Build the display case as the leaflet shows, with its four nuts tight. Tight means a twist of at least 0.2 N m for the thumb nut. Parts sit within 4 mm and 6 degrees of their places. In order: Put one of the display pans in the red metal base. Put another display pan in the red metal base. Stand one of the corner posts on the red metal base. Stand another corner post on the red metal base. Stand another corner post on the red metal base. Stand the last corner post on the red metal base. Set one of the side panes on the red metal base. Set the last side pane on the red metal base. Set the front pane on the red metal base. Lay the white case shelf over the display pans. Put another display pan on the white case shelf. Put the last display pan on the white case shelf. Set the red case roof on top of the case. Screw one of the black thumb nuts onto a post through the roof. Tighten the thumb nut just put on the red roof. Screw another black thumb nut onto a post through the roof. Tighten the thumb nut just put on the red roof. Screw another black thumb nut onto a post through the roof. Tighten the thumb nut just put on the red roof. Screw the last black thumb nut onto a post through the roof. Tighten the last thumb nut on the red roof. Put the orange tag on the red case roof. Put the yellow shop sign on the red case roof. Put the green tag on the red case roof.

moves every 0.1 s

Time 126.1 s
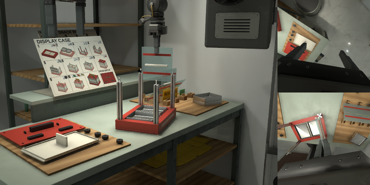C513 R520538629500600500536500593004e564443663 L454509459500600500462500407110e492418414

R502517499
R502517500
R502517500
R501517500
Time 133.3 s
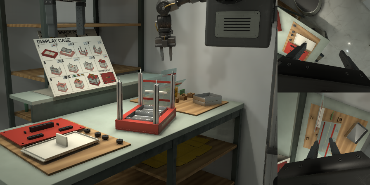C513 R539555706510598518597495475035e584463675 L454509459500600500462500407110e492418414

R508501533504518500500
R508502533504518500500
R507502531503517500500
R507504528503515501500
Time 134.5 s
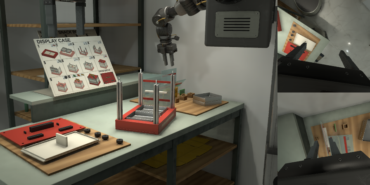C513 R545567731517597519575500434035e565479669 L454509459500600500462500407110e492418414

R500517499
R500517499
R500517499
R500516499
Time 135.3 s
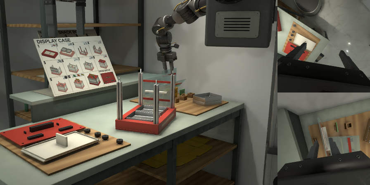C513 R545578730517597520575500434035e562489666 L454509459500600500462500407110e492418414

R500500500
hold
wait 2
R501499499
R501500499
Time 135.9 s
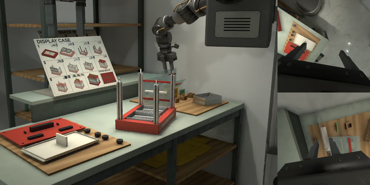C513 R545578730517597520575500434035e562489666 L454509459500600500462500407110e492418414

R501500499
hold
hold
hold
R500500500500501500465
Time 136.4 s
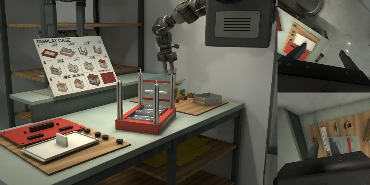C513 R545578730517597520575500434035e563488667 L454509459500600500462500407110e492418414

hold
R500500500500500500500
hold
hold
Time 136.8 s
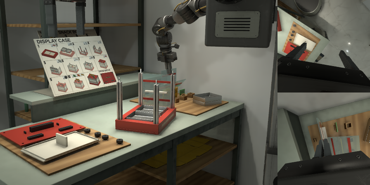C513 R545578730517597519575500434004e562489666 L454509459500600500462500407110e492418414

hold
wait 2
R500494500
R500488500
R501480501
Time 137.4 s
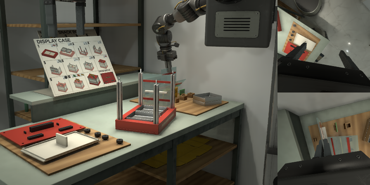C513 R545575730517597519575500434004e563487667 L454509459500600500462500407110e492418414

R501476500
R501473499
R501474499
R501474499
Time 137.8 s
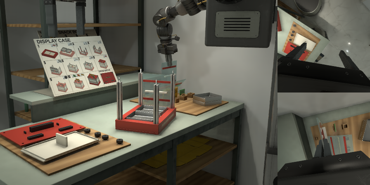C513 R545565730517597520575500434004e567479670 L454509459500600500462500407110e492418414

R499474498
R497473496500499500500
R496473495500498500500
R497472494500497500500
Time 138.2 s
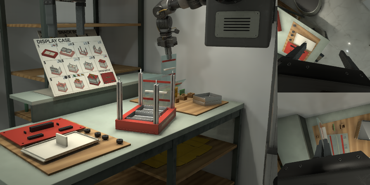C513 R545556729517597520576500435004e571471671 L454509459500600500462500407110e492418414

R497472491500496500500
R497471488500494500500
R497472484500493500500
R495471479500490500500
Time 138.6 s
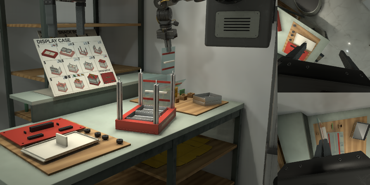C513 R543544724515596522582500442004e577463673 L454509459500600500462500407110e492418414

R493471475499488500500e518477501
R490472471499486500500e516475499
R488473467500485500500e513474498
R488474465500484500500e512476497
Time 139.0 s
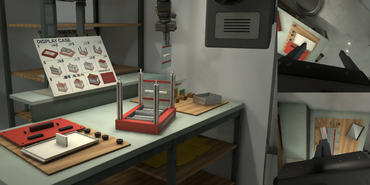C513 R539533712510596524591501459004e585454673 L454509459500600500462500407110e492418414

R489476464499484499500e510480497
R489478464499484499500e507483497
R487480464499483500500e505483496
R486482463500483500500e502483495
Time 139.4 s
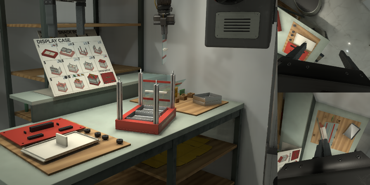C513 R534524698505597526598500481004e588446672 L454509459500600500462500407110e492418414

R485483461500483500500e499479493
R485483457499484500500e495477491
R485485455499484500500e493480491
R485489455499484500500e491481490
